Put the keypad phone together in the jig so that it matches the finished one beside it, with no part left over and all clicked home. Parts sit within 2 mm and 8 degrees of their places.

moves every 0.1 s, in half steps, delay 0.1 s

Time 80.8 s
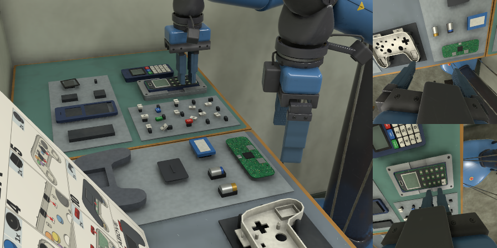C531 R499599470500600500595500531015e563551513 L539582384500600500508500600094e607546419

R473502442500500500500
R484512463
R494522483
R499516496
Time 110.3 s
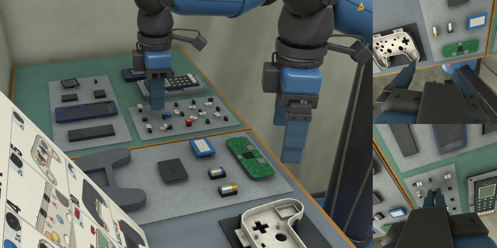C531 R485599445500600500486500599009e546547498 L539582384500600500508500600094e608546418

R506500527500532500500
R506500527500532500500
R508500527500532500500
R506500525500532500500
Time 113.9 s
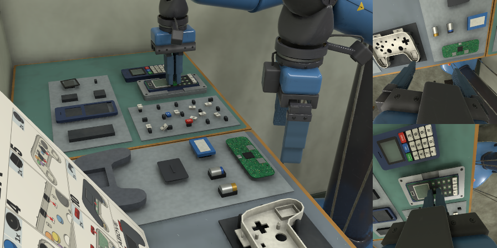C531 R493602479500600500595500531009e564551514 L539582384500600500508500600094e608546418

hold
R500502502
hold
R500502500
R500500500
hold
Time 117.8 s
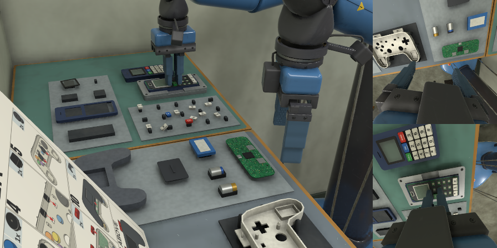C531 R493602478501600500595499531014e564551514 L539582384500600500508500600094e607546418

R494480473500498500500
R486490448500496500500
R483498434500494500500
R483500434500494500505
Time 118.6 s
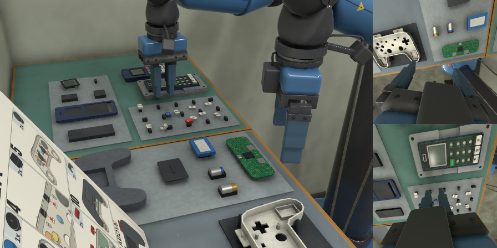C531 R487599454500600500593500537019e550549503 L539582384500600500508500600094e607546418

R489518459498496500500
R497526484
R502522498
hold
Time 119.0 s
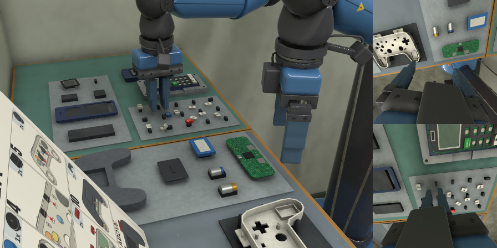C531 R486604448500600500592500538016e547548500 L539582384500600500508500600094e608546418

hold
hold
hold
R498500500
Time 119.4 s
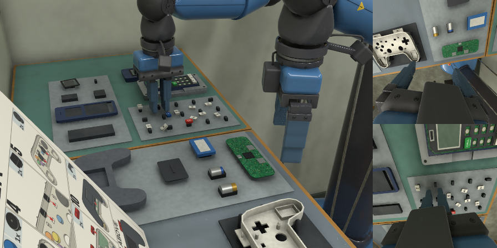C531 R486604448500600500592500538016e547548500 L539582384500600500508500600094e607546419

R498502500
R500504500
R500504502
R500504502
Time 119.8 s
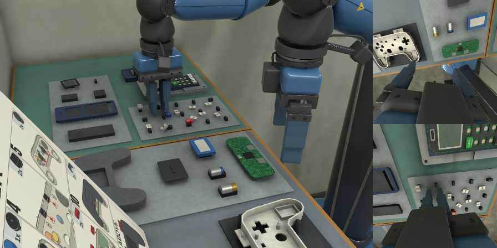C531 R486605449500600499592500538016e547548500 L539582384500600500508500600094e608546418

R500504500
hold
hold
R500504500500500500496
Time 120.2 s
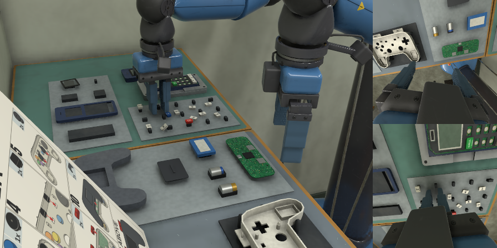C531 R486605449500600499592500538016e547548500 L539582384500600500508500600094e607546419

hold
hold
hold
R500502498500500500497
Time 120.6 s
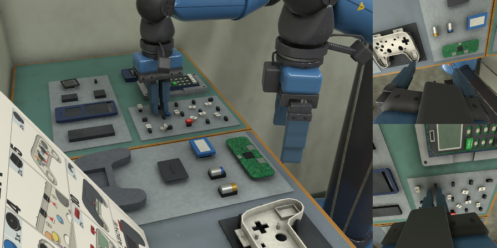C531 R486605449500600500592500538012e547548500 L540582384500600500508500600094e607546419

hold
R500500498500500502497
hold
R500500502500500500497
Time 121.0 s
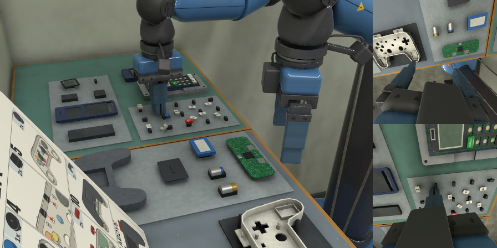C531 R486606448500600500592500539002e547548500 L539582384500600500508500600094e607546418

hold
R500498500
hold
hold
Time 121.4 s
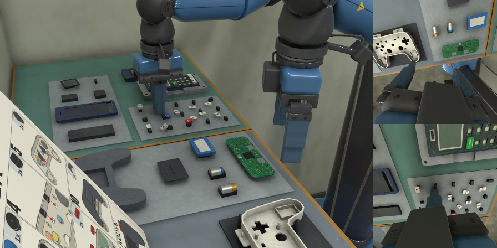C531 R486606449500600500592500538000e547548500 L539582384500600500508500600094e608546418

R500486498500502500514
R499476494500502500517
R492480475500506500500
R484490454500510500500
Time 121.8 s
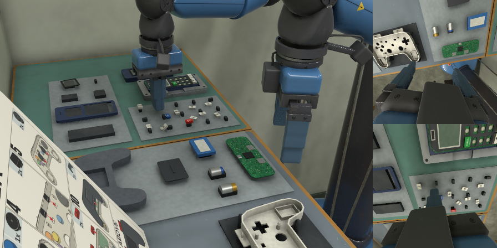C531 R485602446500600500593500536000e545548498 L539582384500600500508500600094e607546418

R479496443500510500500
R479500443500510500500
R487510460
R494516483500504500500
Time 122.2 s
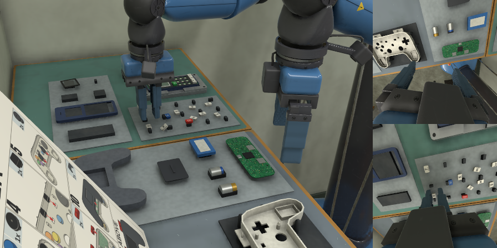C531 R481603435500600500595500530017e539544490 L539582384500600500508500600094e607546419

R501512496
hold
hold
hold
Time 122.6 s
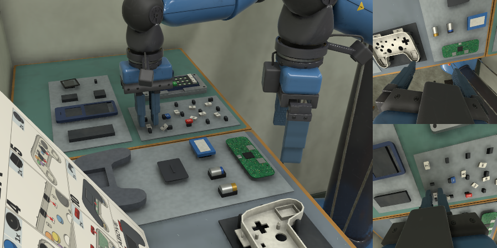C531 R481604434500600500596500529017e538544489 L539582384500600500508500600094e607546419

hold
R498500498
R498502500
R500504500
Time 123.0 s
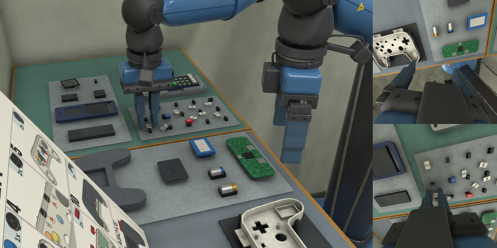C531 R481605434500600500596500529017e538543489 L539582384500600500508500600094e608546418

R502504500
R500504500
hold
hold
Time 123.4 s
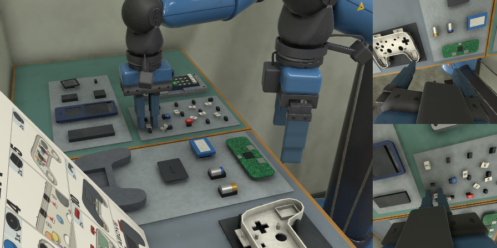C531 R481606434500600500596500529017e538543489 L539582384500600500508500600094e607546419

R500500500500500500496
hold
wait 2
R502500500500500500497
hold
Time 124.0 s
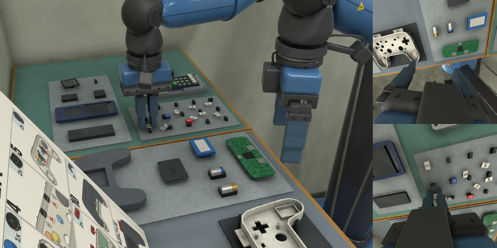C531 R481606434500600500596500529010e538543489 L539582384500600500508500600094e607546419

R500498500500500500497
hold
hold
hold
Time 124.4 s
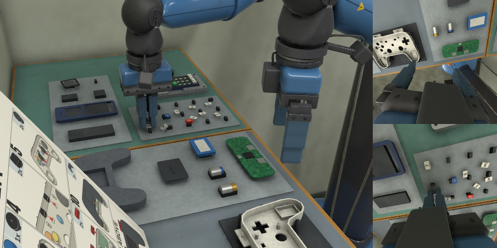C531 R481606434500600500596500529009e538543489 L539582384500600500508500600094e608546418

R500484502
R503470505
R511472524
R520480547
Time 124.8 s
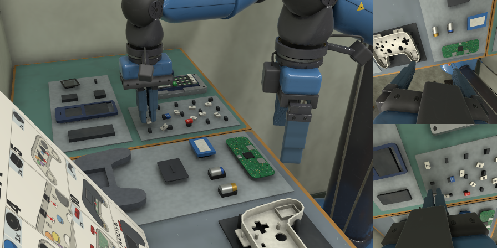C531 R482601436500600500596500529009e540544491 L539582384500600500508500600094e608546418

R526490562
R527498568500498500500
R529500567
R527500566
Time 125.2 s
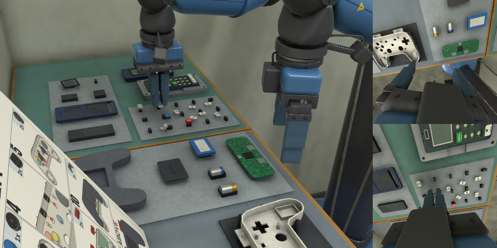C531 R488600451500600500595500530009e549549501 L539582384500600500508500600094e607546418

R527500566
R527500566
R527500566500498500500
R527500568
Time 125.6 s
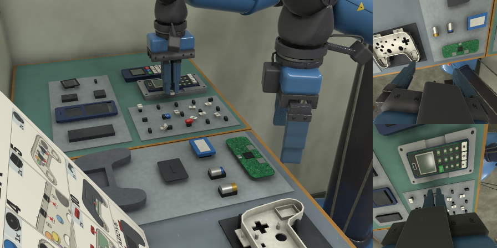C531 R493600465500600499595500530009e559551510 L539582384500600500508500600094e607546418

R527500568
R526502562
R520506547
R512510528
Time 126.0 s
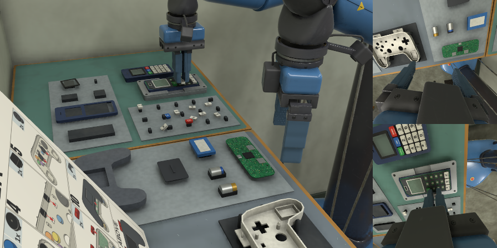C531 R499600479500600499595500531009e569551516 L539582384500600500508500600094e607546418

R503508514
hold
hold
hold
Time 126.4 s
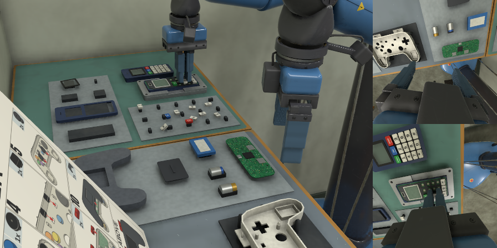C531 R499601480500600500595500530009e570551517 L539582384500600500508500600094e608546418

hold
R502500500
hold
R500502500
hold
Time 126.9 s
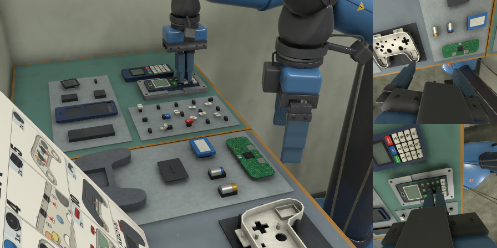C531 R499602480500600500595500531009e570551517 L539582384500600500508500600094e607546419

hold
R500500500
R500502500
hold
R500502500
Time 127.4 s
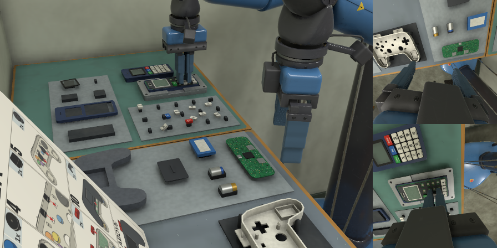C531 R499602480500600500595500530009e570551517 L539582384500600500508500600094e607546419

hold
hold
R500502500
hold
R500500500
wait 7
R500502500
hold
hold
hold
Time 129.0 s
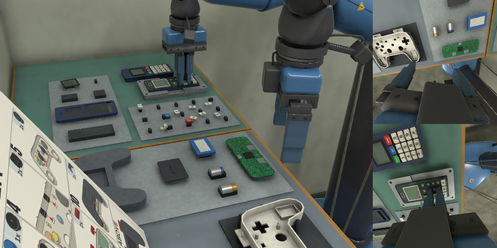C531 R499602480500600500595500530009e570551517 L539582384500600500508500600094e607546419

R502502500
hold
R500504500
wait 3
R500506500
hold
R500508500
hold
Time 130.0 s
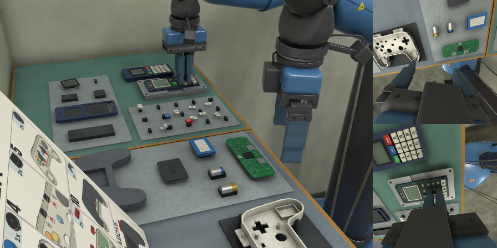C531 R499602480500600500595500530009e570551517 L540582384500600500508500600094e607546419

R500510500
R500512500
R500500500
hold
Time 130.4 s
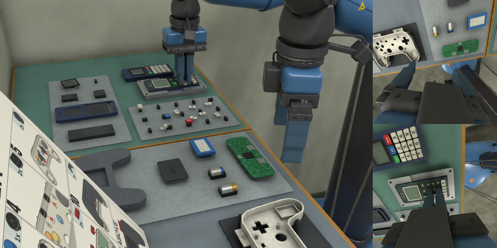C531 R499602480500600499595500530009e570551517 L540582384500600500508500600094e608546419

hold
hold
hold
hold
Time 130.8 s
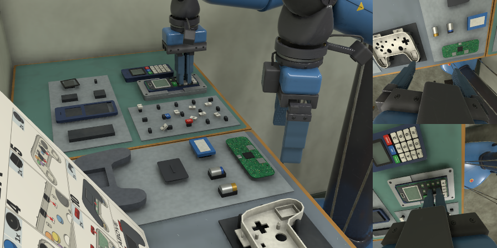C531 R499602480500600500595500531009e570551517 L539582384500600500508500600094e607546418

hold
R500500500500500500505
hold
hold
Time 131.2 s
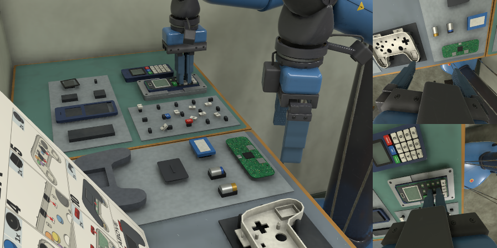C531 R499602480500600500595500531013e570551517 L539582384500600500508500600094e607546418

hold
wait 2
R500496500500498500500
R502486498500496500500
R501480494500492500504
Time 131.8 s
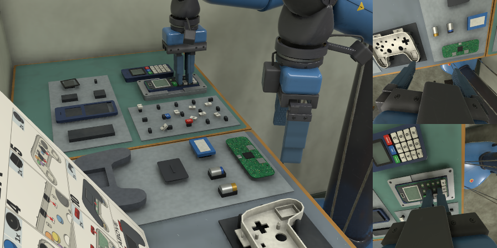C531 R499602480500600500595500531014e570551517 L539582384500600500508500600094e607546418

R501486485500480500500
R504494479500472500500
R503498475500470500500
R503498475500468500500
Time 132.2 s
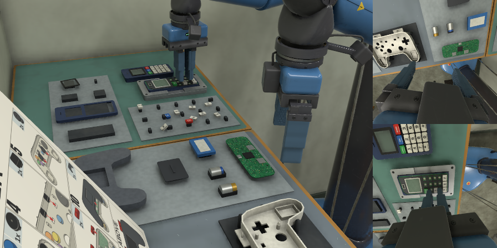C531 R500599477500600500589500547018e568551516 L539582384500600500508500600094e607546419

R503498475500468500500
R503500475500468500500
R503500477500468500500
R503500477500470500500
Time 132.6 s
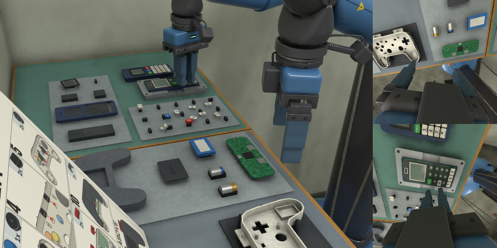C531 R500599471500600500574500567018e566551515 L539582384500600500508500600094e607546419

R503500475500470498503
R503500475500468498500
R503498475500468500500
R503498477500470500500
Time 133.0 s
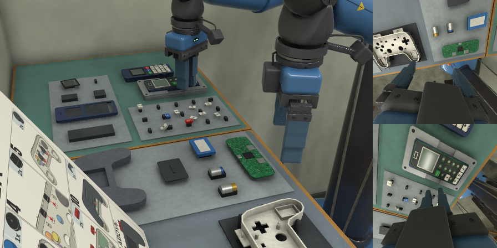C531 R501599465500600500556499583021e563551513 L539582384500600500508500600094e607546419

R503500477498470500495
R503500475498468500500
R503500475500468500500
R503500475500470500505
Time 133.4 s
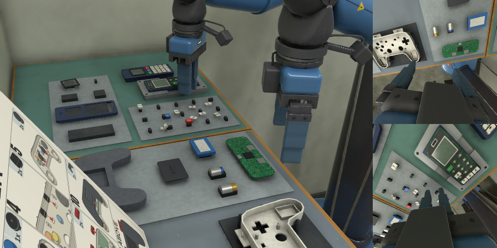C531 R501599460500600500534500594021e561551511 L539582384500600500508500600094e607546419

R503500477500470500500
R503502477500468500500
R502510483500468500500
R502518489500472500500
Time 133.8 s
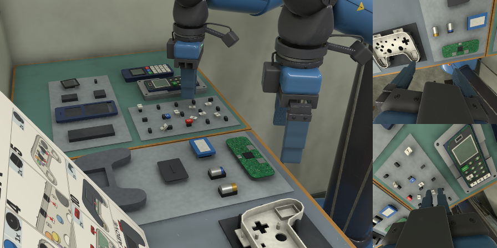C531 R502600455500600500510500600016e559551509 L539582384500600500508500600094e607546419

R501522496500482500500
R500520500500492500500
R500512500
hold
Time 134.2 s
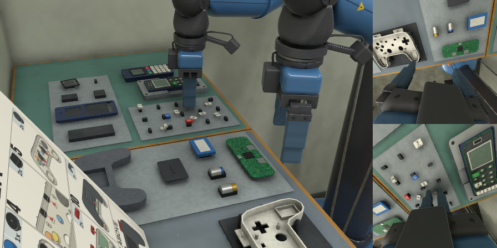C531 R502604454500600501498499600016e559551509 L539582384500600500508500600094e607546419

hold
hold
R500502502
R500504502
R500506500
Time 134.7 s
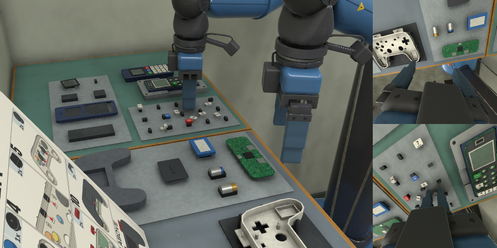C531 R502605454500600501498499600016e559551509 L539582384500600500508500600094e608546418

R502504500
R502502500
hold
hold
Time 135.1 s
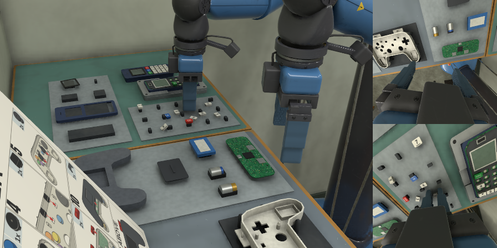C531 R502606454500600501498499600016e559551509 L539582384500600500508500600094e607546419

R500500500498500500496
hold
hold
hold
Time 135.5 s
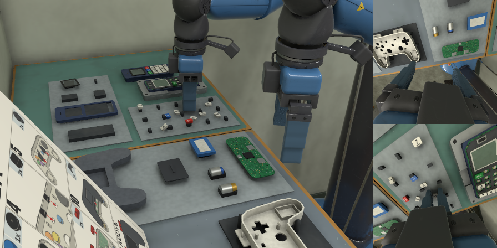C531 R502606454500600500498500600012e560551510 L539582384500600500508500600094e608546418

R500500500500500500497
hold
R500500500500500500497
hold
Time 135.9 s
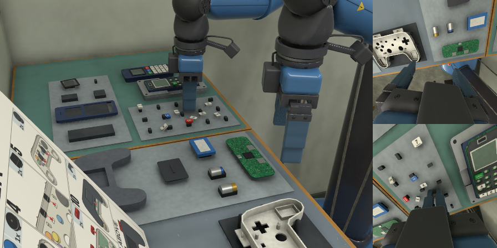C531 R502606454500600500498500600009e560551510 L539582384500600500508500600094e608546418

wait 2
R500488500500502500500
R500476502500506500500
R499472504500516500500
R500476508502526500500
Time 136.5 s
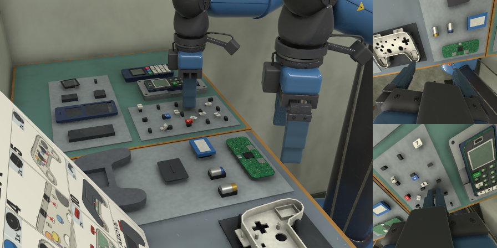C531 R502602454500600500502500600009e560551510 L539582384500600500508500600094e608546418

R498484517502532500500
R497492525500532500500
R498498529500532500500
R496500528500532500500
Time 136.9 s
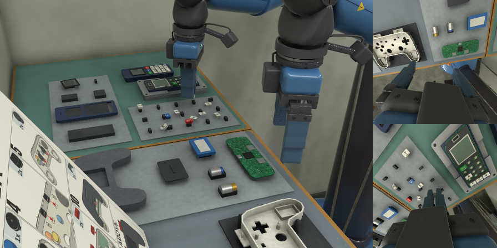C531 R502599458500600500526500597009e561551511 L539582384500600500508500600094e608546418

R496500528500532500500
R496500528500532500500
R496500528500530500500
R496500528500530500500
